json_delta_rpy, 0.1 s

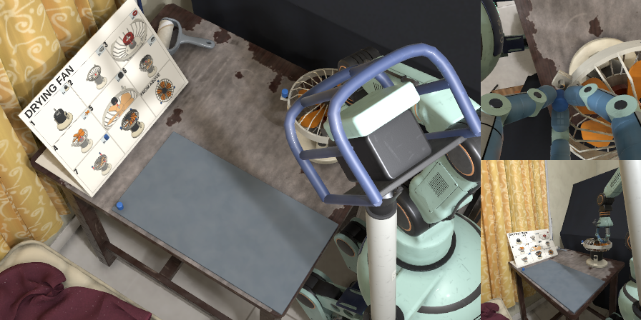R 193 -58 207, 0 0 -100, 83 -55 0, 10, tips 0 -14 146, 11 6 146, -12 6 146. Base. Camera -200 739 1664, 32 -35 -88, -76 -65 -2

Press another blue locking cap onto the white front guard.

{"arm": {"position": {"x": 0.5, "y": 0.2, "z": -2.5}, "grip": 0.00}}
